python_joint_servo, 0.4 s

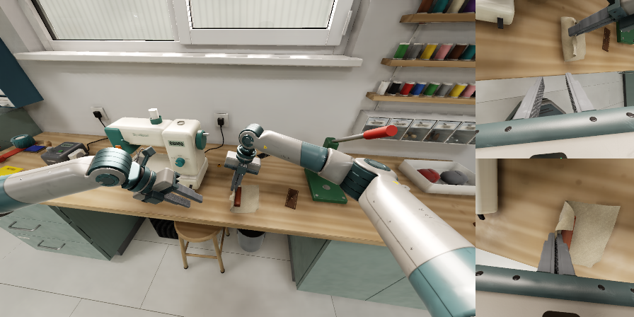R joints 78 11 -79 86 -99 85 -109, 621 82 63, -1 24 -97, 3 -97 -24, 3. L joints 66 69 -65 140 77 -63 80, 479 203 135, 33 -49 -81, 5 -84 53, 44. Torso joints 628. Base. Camera 142 12 587, 79 9 -61, 11 -99 0
right.servo_j([1.353, 0.194, -1.370, 1.497, -1.723, 1.479, -1.903])
right.gripper.move(0.003)
left.servo_j([1.145, 1.201, -1.132, 2.451, 1.345, -1.099, 1.391])
left.gripper.move(0.044)
torso.move(0.628)
base.move(0.000, 0.000, 0.000)

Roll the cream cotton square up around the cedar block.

right.servo_j([1.184, 0.416, -1.244, 1.620, -1.659, 1.251, -2.074])
right.gripper.move(0.000)
left.servo_j([1.144, 1.203, -1.133, 2.450, 1.345, -1.097, 1.389])
